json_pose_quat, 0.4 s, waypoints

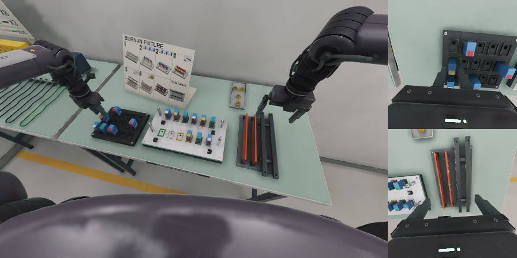R 463 -274 200, 0 0 -100, -17 -99 0, 110. L 522 488 90, 0 0 -100, -17 -99 0, 31. Base. Camera 126 6 606, 54 4 -84, 7 -100 0
{"right": {"position": [0.463, -0.274, 0.200], "rotation": [0.002, -0.996, 0.084, -0.001], "gripper": 0.110}, "left": {"position": [0.522, 0.488, 0.090], "rotation": [0.000, -0.996, 0.084, -0.002], "gripper": 0.031}, "base": [0.000, 0.000, 0.000]}

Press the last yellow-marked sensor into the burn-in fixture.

{"left": {"position": [0.522, 0.487, 0.088], "rotation": [0.001, -0.996, 0.084, -0.002]}}
